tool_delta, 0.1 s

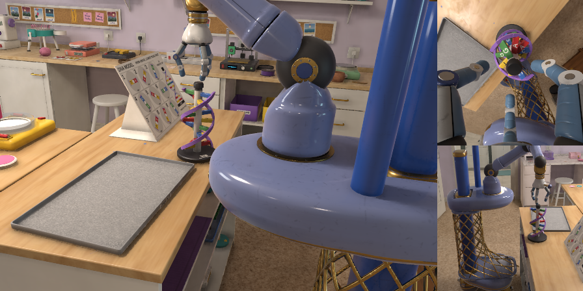R -57 228 1140, 0 100 0, 99 0 -11, 72, tips 0 -44 146, 38 22 147, -38 22 146. Base. Camera 1270, 2 38 93, 100 -4 0

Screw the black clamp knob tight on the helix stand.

R473485476500500500501t500500500i500500500m500500500
